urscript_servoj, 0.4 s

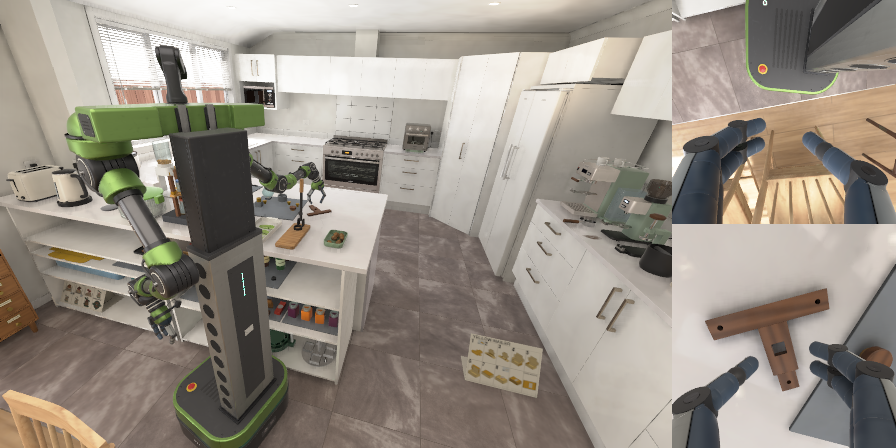R joints 86 46 51 -24 -72 -136, 94 -900 974, 5 8 -100, 61 79 9, 55, tips 0 -37 145, 12 35 146, -12 35 146. L joints -4 -51 116 3 -105 4, 36 218 761, 0 0 -100, -100 0 0, 40, tips 0 29 145, 12 -28 146, -12 -28 146. Torso joints 687. Base. Camera -915 584 1675, 44 -78 -44, -86 -51 4
servoj([1.4962, 0.8063, 0.8942, -0.4227, -1.2582, -2.3713]) # right
rq_move(144) # right
set_thumb([0.000, -0.037, 0.145]) # right
set_index([0.012, 0.035, 0.146]) # right
set_middle([-0.012, 0.035, 0.146]) # right
servoj([-0.0718, -0.8874, 2.0198, 0.0474, -1.8300, 0.0708]) # left
rq_move(175) # left
set_thumb([0.000, 0.029, 0.145]) # left
set_index([0.012, -0.028, 0.146]) # left
set_middle([-0.012, -0.028, 0.146]) # left
set_torso([0.687])
set_base([0.000, 0.000, 0.0000])

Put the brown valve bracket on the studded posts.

servoj([1.5004, 0.7159, 1.0063, -0.4070, -1.1463, -2.4938]) # right
rq_move(143) # right
set_index([0.012, 0.036, 0.146]) # right
set_middle([-0.012, 0.036, 0.146]) # right
servoj([-0.0743, -0.8875, 2.0199, 0.0490, -1.8297, 0.0731]) # left
rq_move(174) # left
set_index([0.012, -0.027, 0.147]) # left
set_middle([-0.012, -0.027, 0.147]) # left
set_base([0.000, 0.000, -0.0001])
